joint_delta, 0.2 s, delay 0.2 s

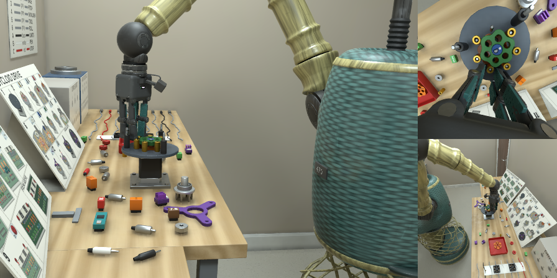R joints 159 18 15 118 -30 -49 72, 629 -206 126, 1 0 -100, 68 73 0, 21. Torso joints 450. Camera 667 894 375, -21 -95 -23, -98 20 5

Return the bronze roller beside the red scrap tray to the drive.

R533517513477511438464500
